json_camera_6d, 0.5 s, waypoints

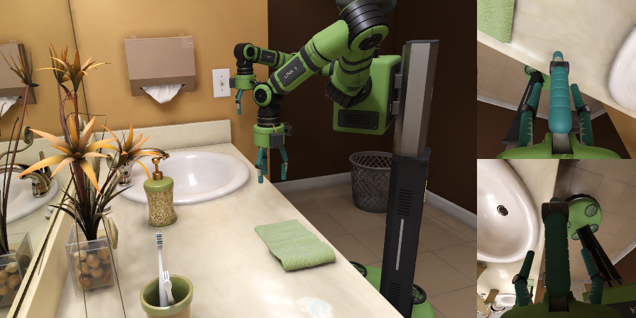R 32 -188 1469, 4 95 32, 49 -29 82, 102. L 88 46 1039, 4 95 32, -97 -4 24, 64. Camera 1272, -4 -95 -32
{"right": {"position": [0.032, -0.188, 1.469], "rotation": [-0.872, -0.122, 0.475, 0.489, -0.295, 0.821], "gripper": 0.102}, "left": {"position": [0.088, 0.046, 1.039], "rotation": [-0.244, 0.318, -0.916, -0.969, -0.038, 0.245], "gripper": 0.064}}

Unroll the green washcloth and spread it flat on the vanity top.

{"right": {"position": [0.032, -0.188, 1.468], "rotation": [-0.872, -0.122, 0.475, 0.489, -0.295, 0.821], "gripper": 0.102}, "left": {"position": [0.099, 0.118, 0.944], "rotation": [-0.177, 0.254, -0.951, -0.982, 0.019, 0.188], "gripper": 0.048}}
